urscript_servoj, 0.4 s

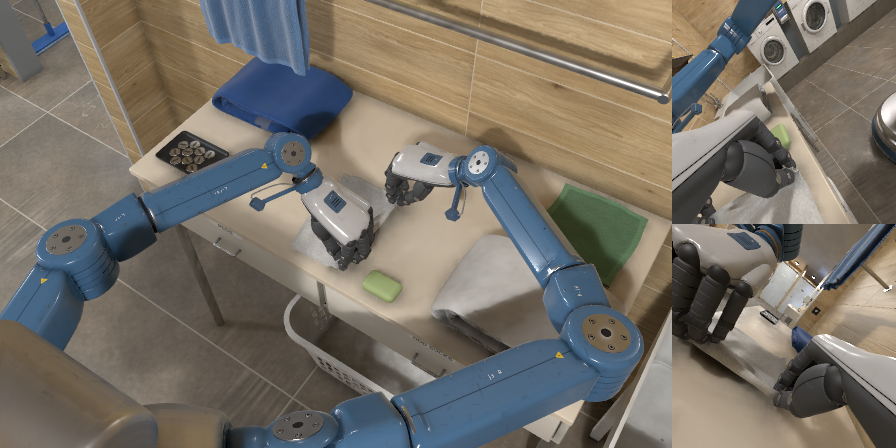R joints 52 79 -57 88 129 -45 -60, 741 -537 915, 24 24 -94, 66 67 34, 0, tips 20 57 178, 29 75 179, 5 72 179, -17 70 173, -39 73 155. L joints 85 -16 -88 53 -60 75 108, 595 -381 915, -2 -3 -100, 71 70 -3, 0, tips 20 -56 177, 31 -73 179, 5 -72 178, -18 -70 173, -39 -73 155. Torso joints 311. Camera -199 -312 2051, 62 -5 -79, -16 -98 -7
servoj([0.9023, 1.3711, -0.9861, 1.5277, 2.2539, -0.7909, -1.0420]) # right
rq_move(255) # right
set_thumb([0.020, 0.057, 0.178]) # right
set_index([0.029, 0.075, 0.179]) # right
set_middle([0.005, 0.072, 0.179]) # right
set_ring([-0.017, 0.070, 0.173]) # right
set_little([-0.039, 0.073, 0.155]) # right
servoj([1.4770, -0.2717, -1.5383, 0.9327, -1.0422, 1.3014, 1.8882]) # left
rq_move(255) # left
set_thumb([0.020, -0.056, 0.177]) # left
set_index([0.031, -0.073, 0.179]) # left
set_middle([0.005, -0.072, 0.178]) # left
set_ring([-0.018, -0.070, 0.173]) # left
set_little([-0.039, -0.073, 0.155]) # left
set_torso([0.311])

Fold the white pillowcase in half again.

servoj([0.7233, 1.4142, -0.9262, 1.4960, 2.7282, -0.7210, -1.4796]) # right
set_thumb([0.024, 0.090, 0.164]) # right
set_index([0.029, 0.058, 0.172]) # right
set_middle([0.006, 0.062, 0.174]) # right
servoj([1.3934, -0.2363, -1.4718, 0.8779, -0.9111, 1.3160, 1.7639]) # left
set_thumb([0.024, -0.086, 0.165]) # left
set_index([0.028, -0.054, 0.171]) # left
set_middle([0.006, -0.064, 0.174]) # left
set_ring([-0.018, -0.071, 0.173]) # left
